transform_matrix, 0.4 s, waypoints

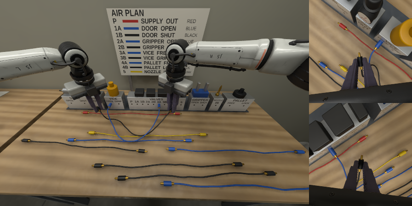R 512 -85 104, 3 -5 -100, -68 -73 1, 14. L 519 275 103, 12 12 -98, 70 -72 0, 14. Base. Head 0 41. Camera 154 0 453, 75 0 -66, 0 -100 0
right matrix: 0.733 -0.679 0.029 0.512 -0.678 -0.734 -0.045 -0.085 0.052 0.014 -0.999 0.104; gripper: 0.014
left matrix: 0.708 0.695 0.125 0.519 0.684 -0.719 0.121 0.275 0.174 0.000 -0.985 0.103; gripper: 0.014
base: 0.000 0.000 0.000
head: -0.003 0.717

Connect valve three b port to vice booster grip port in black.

right matrix: 0.933 -0.354 0.064 0.537 -0.356 -0.934 0.023 -0.070 0.051 -0.044 -0.998 0.102; gripper: 0.000
left matrix: 0.929 0.334 0.162 0.540 0.329 -0.943 0.056 0.233 0.171 0.001 -0.985 0.100; gripper: 0.000
